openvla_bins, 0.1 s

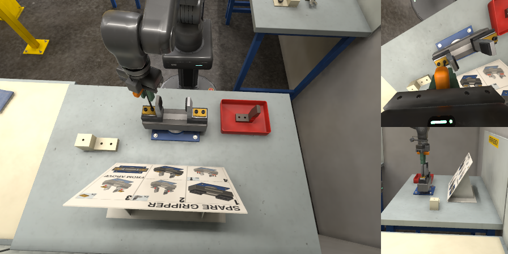R -135 -99 571, -2 39 92, 92 37 -14, 17. Camera 719, 2 -39 -92

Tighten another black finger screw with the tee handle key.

128 128 129 128 128 128 1
